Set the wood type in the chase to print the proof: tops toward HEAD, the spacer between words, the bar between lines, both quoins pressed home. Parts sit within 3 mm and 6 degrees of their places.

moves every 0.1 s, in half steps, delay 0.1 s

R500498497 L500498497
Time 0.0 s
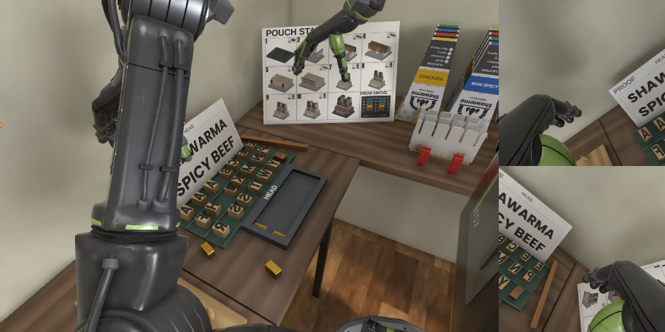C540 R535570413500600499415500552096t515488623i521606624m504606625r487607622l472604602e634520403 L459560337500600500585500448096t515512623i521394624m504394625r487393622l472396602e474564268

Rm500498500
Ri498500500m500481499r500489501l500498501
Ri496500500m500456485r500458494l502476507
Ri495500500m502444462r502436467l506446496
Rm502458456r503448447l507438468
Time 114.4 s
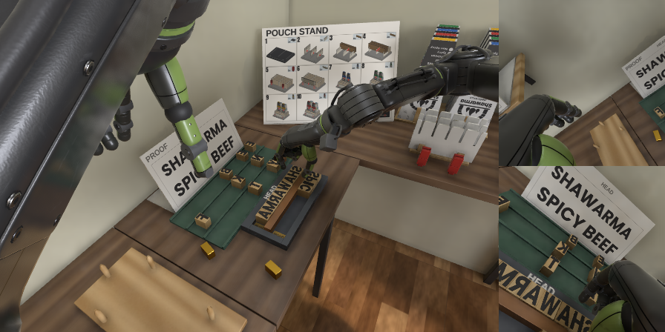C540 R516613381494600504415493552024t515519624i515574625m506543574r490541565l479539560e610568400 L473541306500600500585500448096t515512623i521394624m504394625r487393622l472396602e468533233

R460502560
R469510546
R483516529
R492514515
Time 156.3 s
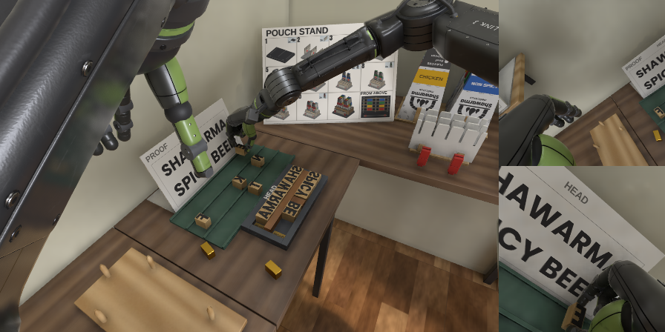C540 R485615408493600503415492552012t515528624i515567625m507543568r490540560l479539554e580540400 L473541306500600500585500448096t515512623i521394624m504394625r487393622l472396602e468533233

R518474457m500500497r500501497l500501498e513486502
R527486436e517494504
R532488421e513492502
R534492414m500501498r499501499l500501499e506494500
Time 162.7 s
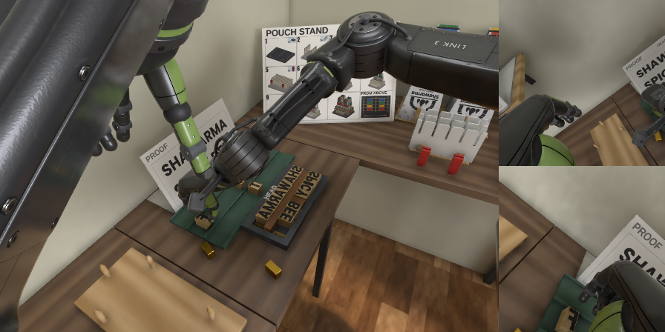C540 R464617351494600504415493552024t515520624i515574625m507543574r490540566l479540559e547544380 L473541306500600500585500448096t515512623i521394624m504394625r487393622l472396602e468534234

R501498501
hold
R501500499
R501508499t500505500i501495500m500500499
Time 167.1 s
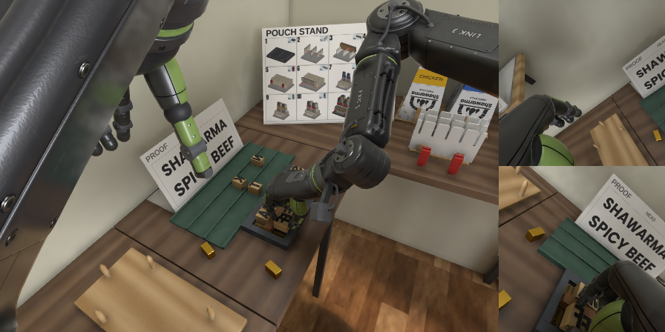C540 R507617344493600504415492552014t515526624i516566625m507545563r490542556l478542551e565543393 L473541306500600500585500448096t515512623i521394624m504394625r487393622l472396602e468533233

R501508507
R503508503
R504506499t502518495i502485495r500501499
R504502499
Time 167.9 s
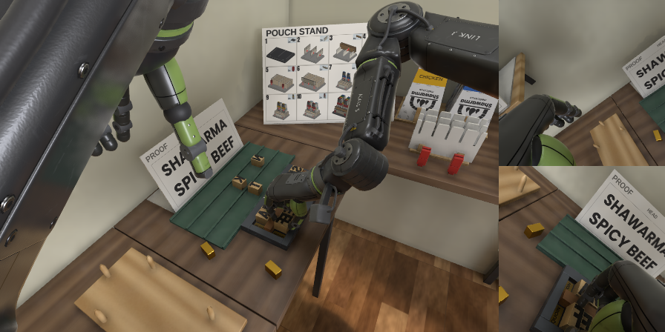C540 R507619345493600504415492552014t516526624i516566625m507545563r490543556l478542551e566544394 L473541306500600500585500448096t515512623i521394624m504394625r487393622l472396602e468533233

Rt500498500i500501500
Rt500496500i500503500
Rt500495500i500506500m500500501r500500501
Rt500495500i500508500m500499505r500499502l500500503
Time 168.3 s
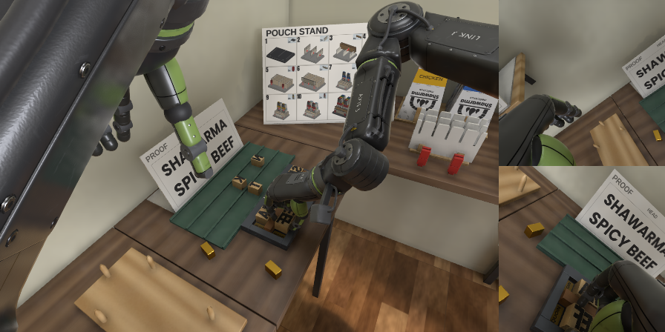C540 R508620345493600504415492552017t516523624i515567625m507545563r490543556l478542551e566544394 L473541306500600500585500448096t515512623i521394624m504394625r487393622l472396602e468533233

Rt500497500i500509500m500499506r500498506l500499504
Rm500500506r500499504l501497504
R500496500i500506501m499500506r500499506l501498505
R499486499t499500500m499500505r500499505l500500503
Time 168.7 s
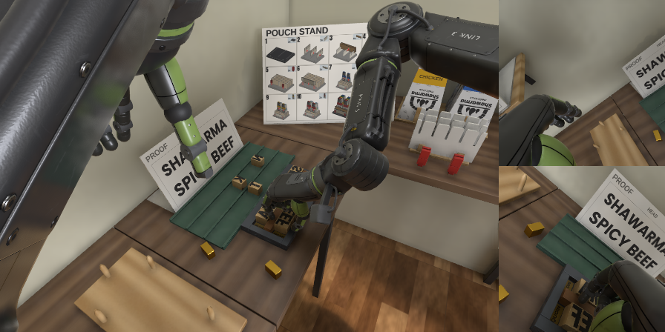C540 R508620345493600504415492552024t516519624i516573625m507544568r490541560l478540555e566544394 L473541306500600500585500448096t515512623i521394624m504394625r487393622l472396602e468533233

R494478500i499506501m500499504r500499505l500500503 L501498499
R483476496500504500500r500500502e486482491
R469478490499506499500i499502500r500500501e473482484
R450480483497510497500i500497500e456488472
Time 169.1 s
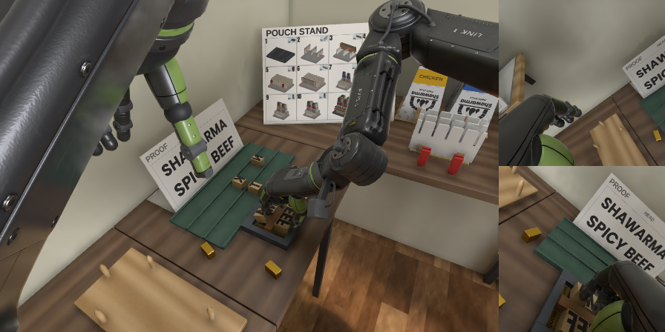C540 R506616345493600504415492553026t515519624i515578626m506543574r490540566l478539559e565542393 L473541306500600500585500448096t515512623i521394624m504394625r487393622l472396602e468533233

R430484479496516496500i500496500e445492465
R425490476495518494500l500500501e439500455
R421490474495518494500
R418496474495516494500
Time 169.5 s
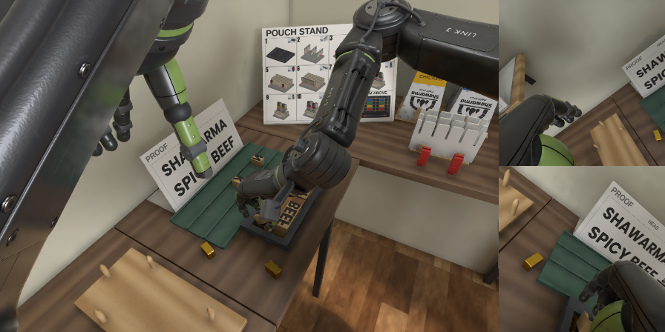C540 R490613340498600501422498563025t515519624i515575626m507543574r490540566l478539559e550540383 L472541306500600500585500448096t515512623i521394624m504394625r487393622l472396602e468533233

R418500474496516496500
R426506477495518497500
R440510481495516497500
R458514489497514497500
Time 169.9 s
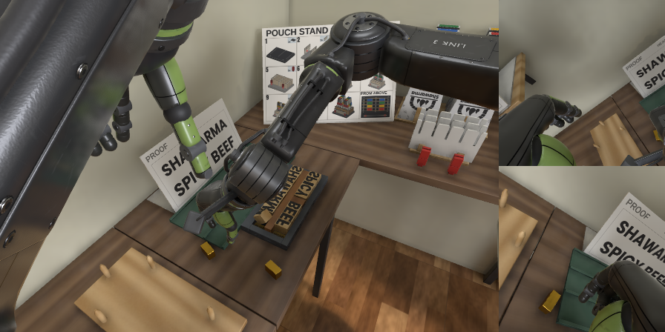C540 R474614335502600497430503571025t515519624i515575626m507543574r490540566l478539560e542543373 L472541306500600500585500448096t515512623i521394624m504394625r487393622l472396602e468533233

R475516496499510499500
R490510498497506500500e489502488
Re496496496
hold
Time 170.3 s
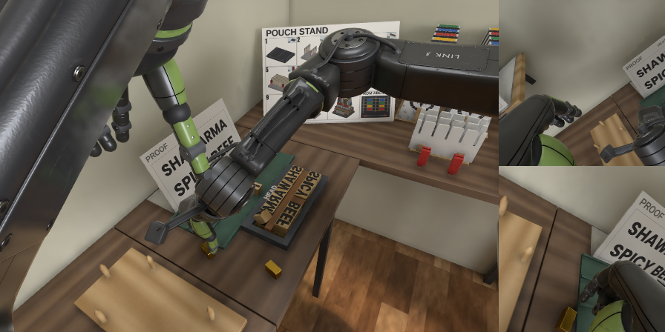C540 R468617333504600495436507577025t515519624i515575626m507543574r490540566l478539560e537546367 L472541306500600500585500448096t515512623i521394624m504394625r487393622l472396602e468533233

hold
hold
Ri500498500
R504506502t500502500i500496500
R505516503t501508499i501491498m500500498r500500498l501500498
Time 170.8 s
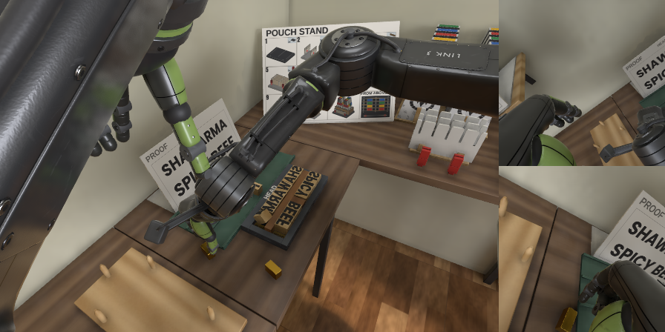C540 R468617333503600495436506577024t515519624i515574626m507543574r490540566l478539560e537546367 L472541306500600500585500448096t515512623i521394624m504394625r487393622l472396602e468533233

R504522504t500503500i500496499m499500500r499500500l501500500
R503520503i500501500m500500501r500500501
R503516500t500498501r500500501l500500501
R501510499
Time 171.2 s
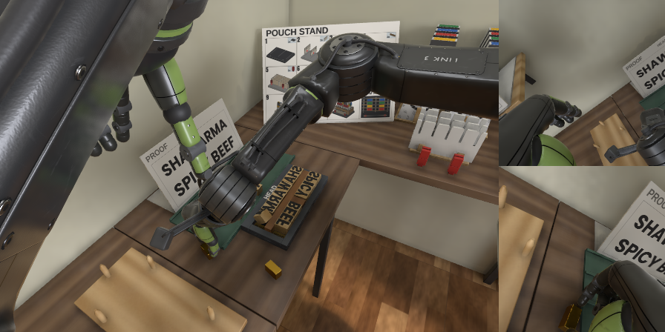C540 R468622334504600495436506577018t515523624i515570625m506543574r490540566l479539560e537549367 L472541306500600500585500448096t515512623i521394624m504394625r487393622l472396602e468533233

R503504500t500499500
hold
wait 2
Rt500505500i500496500
hold
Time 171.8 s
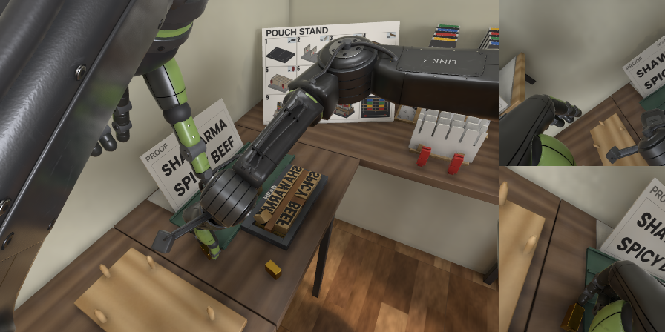C540 R468623334503600495436506577020t515522624i515572625m507543574r490540566l479539560e537550367 L473541306500600500585500448096t515512623i521394624m504394625r487393622l472396602e468533233

Ri500495500
Rt500504500i500495500
Rt500505499i500495499m500500499l500500499
Rt501511497i502489497m500500497r500500497l500500497
R503496500t501517495i502484495l501500497
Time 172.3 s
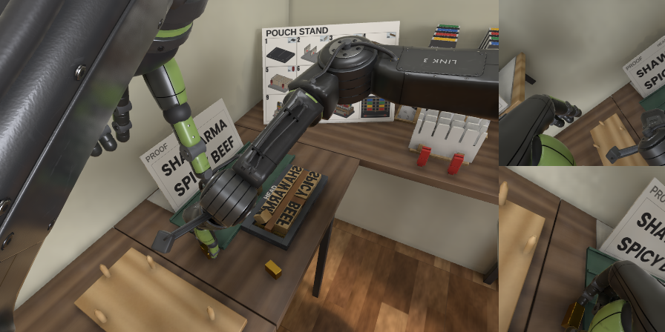C540 R468623334503600495436506577015t515526625i515568626m507543574r490540566l479539560e537550367 L473541306500600500585500448096t515512623i521394624m504394625r487393622l472396602e468533233

R500476500m500500497r500500497
R500454500t501517495i502483495m500500497r500500497l501501497
R504450502500496500500m500500497r500500497
R514458507500492500500m500500497r500500497
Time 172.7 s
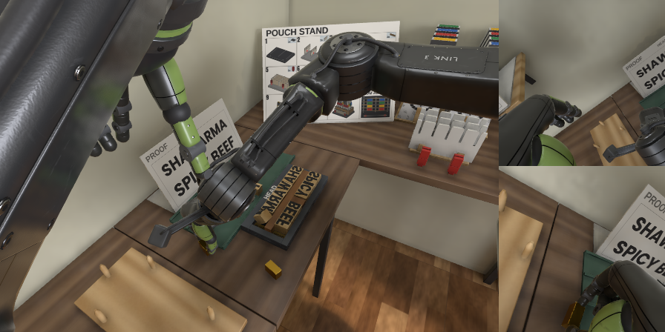C540 R468619334503600495436506577013t515527624i515567625m507543570r490540562l479539556e537547368 L472541306500600500585500448096t515512623i521394624m504394625r487393622l472396602e468533233

R534470518500488500500m500500497r500500497l500500498e525476534
R556480528500482500500e545472554
R576488537500478500500m500500497r500501497l500500498
R587496544500478500500
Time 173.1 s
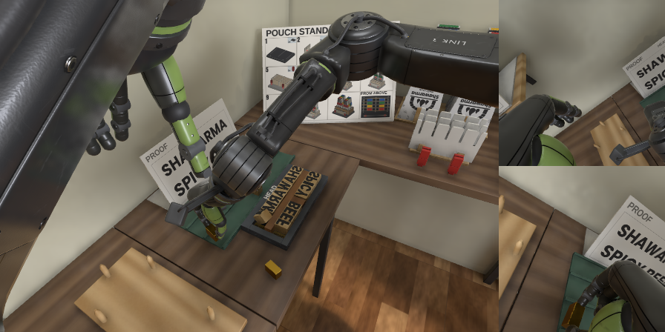C540 R477612338504600495427506569013t515527624i515567625m507543567r491540559l479540553e547541379 L472541306500600500585500448096t515512623i521394624m504394625r487393622l472396602e468534233

R578498540500478500500
R565512531501478499500m500501498r499501499l500501499
R541518520500482500500
R522518510499486499500
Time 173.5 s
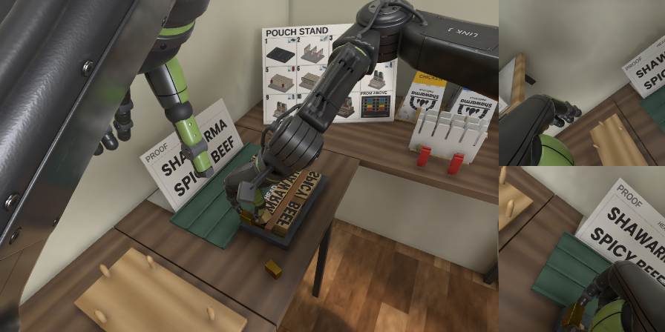C540 R491613346504600497418505557013t515527624i515567625m507544564r490541557l479540552e558541389 L473541306500600500585500448096t515512623i521394624m504394625r487393622l472396602e468533233

R510512505m500501499r500502499l500501499
hold
hold
hold
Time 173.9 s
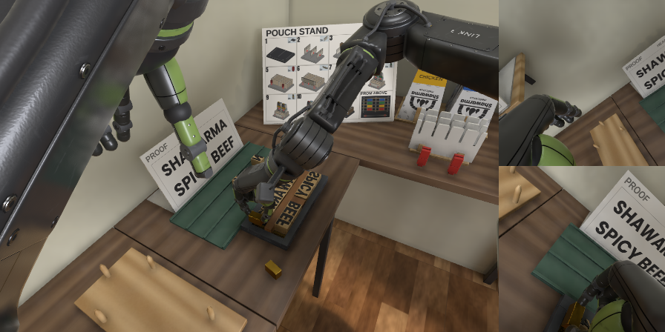C540 R494616347505600496415506552013t515527624i515567625m507545563r490543556l478542551e562542391 L473541306500600500585500448096t515512623i521394624m504394625r487393622l472396602e468533233

hold
R501496499
R500496497
Re495492497
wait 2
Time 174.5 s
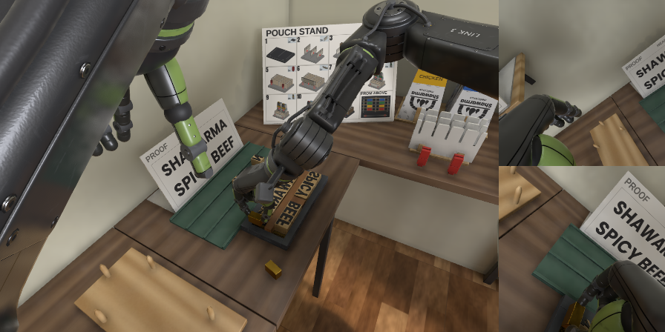C540 R494615347505600496415506552013t515527624i515567625m507545563r490543556l478542551e561541391 L473540306500600500585500448096t515512623i521394624m504394625r487393622l472396602e468532233

hold
R506504500501496501500
R510510502
R514510504499498501500
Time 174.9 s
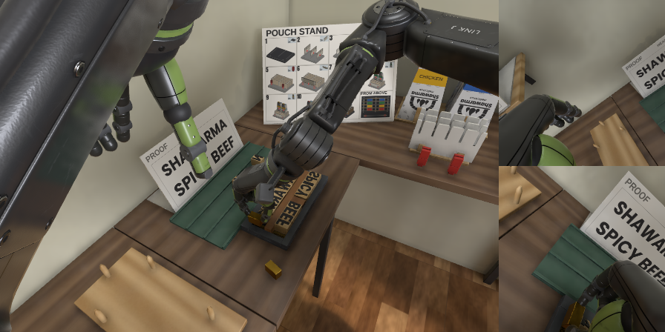C540 R494616347505600497414506551013t515527624i515567625m507545563r490543556l478542551e561541391 L473541306500600500585500448096t515512623i521394624m504394625r487393622l472396602e468533233

R512504505
R510500502500498500500
R507500499
R504504499
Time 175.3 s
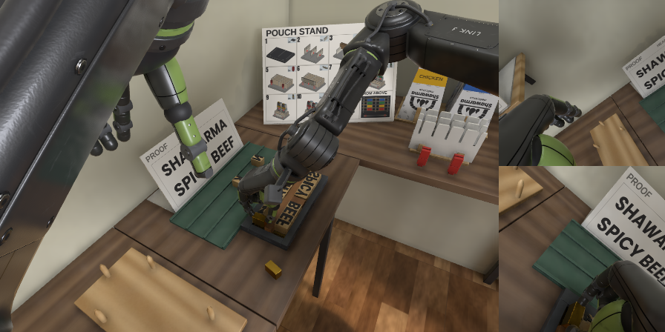C540 R496618348504600496413506550013t515528624i515567625m507545563r490543556l478542551e563543392 L473541306500600500585500448096t515512623i521394624m504394625r487393622l472396602e468533233

R503508497
R500506497
R497502497
R499500499
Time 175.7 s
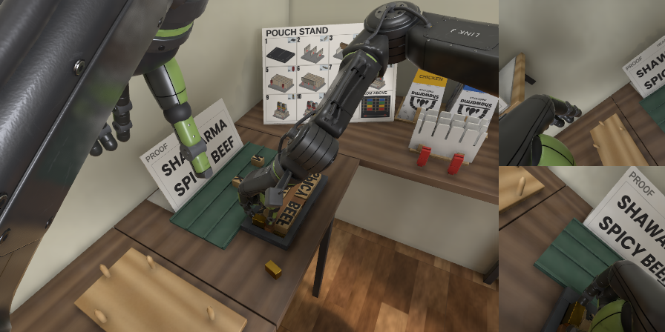C540 R496619348505600497413506550013t515528624i515567625m507545563r490543556l478542551e563543392 L473541306500600500585500448096t515512623i521394624m504394625r487393622l472396602e468533233

hold
hold
Rt500508498i501491498
Rt500501500i500499500
Rt500498500i500502500
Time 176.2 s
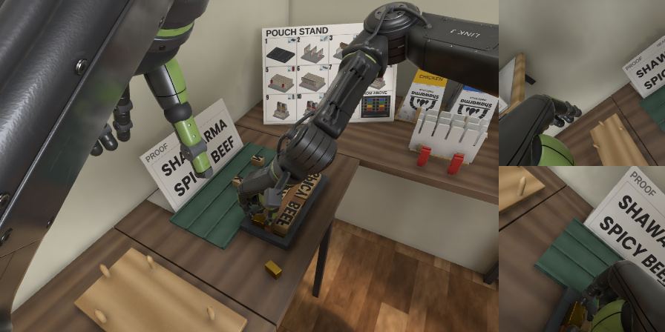C540 R496620348505600496413506550014t515527624i515567625m507545563r490543556l478542551e563544392 L473541306500600500585500448096t515512623i521394624m504394625r487393622l472396602e468533233

Rt500496500i500504500
Rt500493500i500505500m500499503r500499502l500499501
Rt500493500i500505500m500499506r500497503l501497503
Rt500493501i500503500r500499505l500499504
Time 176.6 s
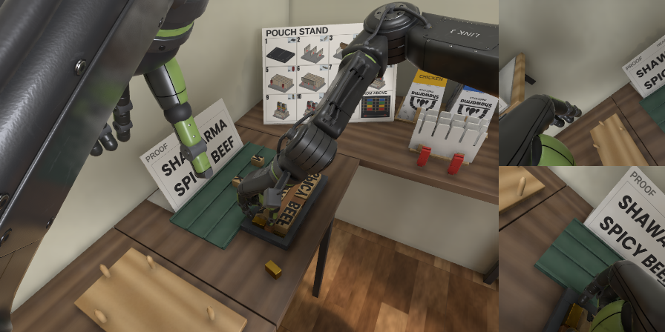C540 R496620348505600496413506550021t515523624i514572626m507545564r490542557l478541551e563544392 L473541306500600500585500448096t515512623i521394624m504394625r487393622l472396602e468533233

Rt500497501m499500506r500499503l500499503
R501492499t500497501m499500506r500501505l500499506
R501478499r500499505
R513472491501502501500m500500502r500499505
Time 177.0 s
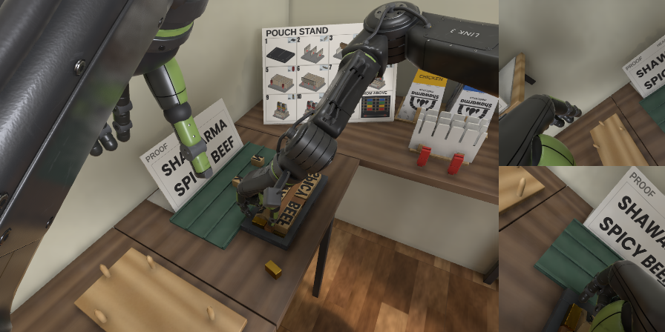C540 R495619347505600496413506550025t515519625i515575626m506544572r490541562l478539557e563543392 L473541306500600500585500448096t515512623i521394624m504394625r487393622l472396602e468533233

R532478479503504503500t500500499m500500502
R537488478503504503500t500501500e500492500
Rl501500500
R504498496t500501500
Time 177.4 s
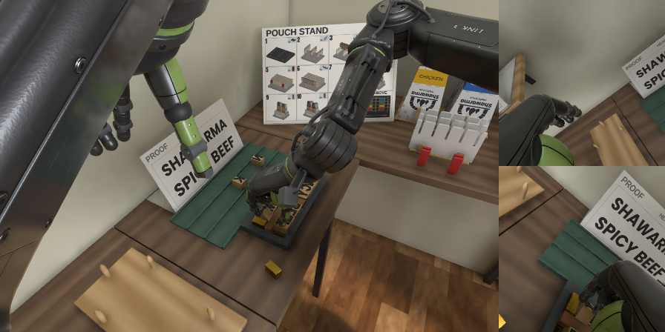C540 R501615344503600498414504552025t515519624i515575626m506544574r490540566l478539559e564541392 L473541306500600500585500448096t515512623i521394624m504394625r487393622l472396602e468533233

hold
hold
hold
R501508499
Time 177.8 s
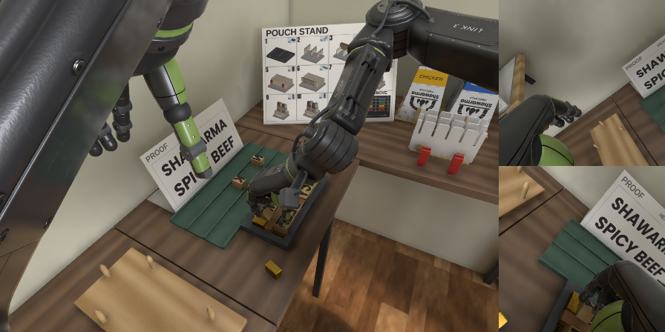C540 R501615344503600498415504552024t515520624i515575626m506544574r490540566l479539559e563541392 L473541306500600500585500448096t515512623i521394624m504394625r487393622l472396602e468533233

R501518499
R501518499
R501510499
R501508499
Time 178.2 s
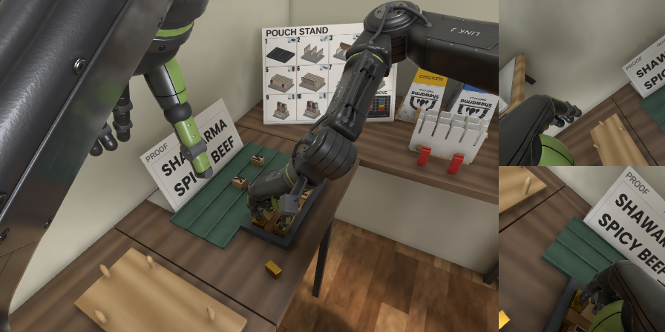C540 R501618344503600498414504552024t515520624i515575625m506544574r490540566l479539559e563543392 L473541306500600500585500448096t515512623i521394624m504394625r487393622l472396602e468532233

R504508499
Ri501500500
hold
hold
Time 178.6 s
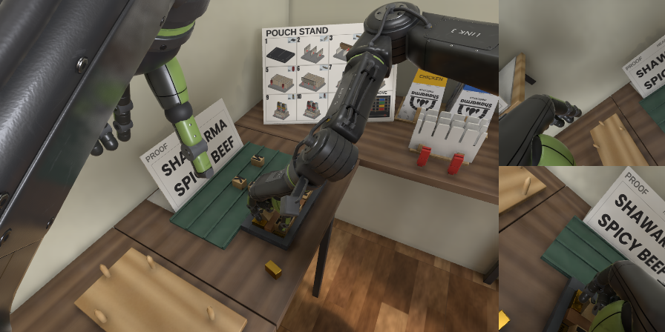C540 R501618344502600498415503552024t515520624i515574625m506544574r490540566l479539559e563544392 L473541306500600500585500448096t515512623i521394624m504394625r487393622l472396602e468532233

R502488496t500502500i500498500
R500472494500500500500t501508499i501493499m500500498r500500499l500501499
R499468496t501514497i501487497m500500497r500500497l500500497
R501476499t501517496i502484496m500500497l501500497
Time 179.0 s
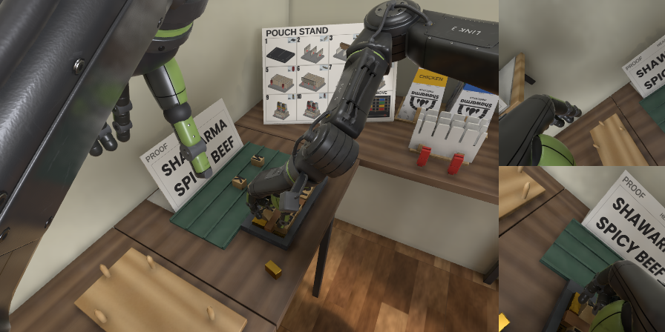C540 R501615343502600498415503552018t515524624i516570625m506544573r490540565l479539559e563542392 L472541306500600500585500448096t515512623i521394624m504394625r487393622l472396602e468533233

R501482501501504499500t499495501i499504501m500500502r500500501l500500501
R500486503502512496500m500500502l500500502
R497492503502520490500m500500502
R496496504505528485500m500500501l500500501
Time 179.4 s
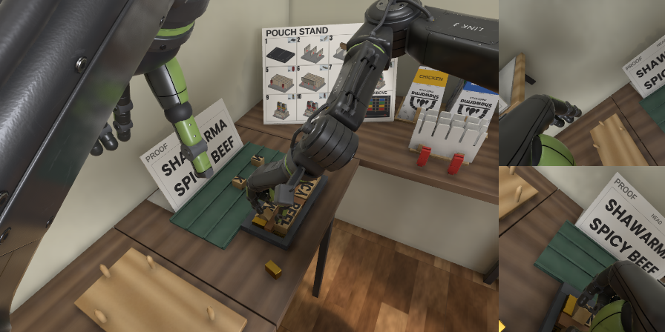C540 R500612344506600499419505559019t515523624i515571625m506544574r490540566l479539559e561540390 L473541306500600500585500448096t515512623i521394624m504394625r487393622l472396602e468532233

R497498505507532483500e461490473
R498498504507532486500
R500498506507532486500
R500498506505532485500
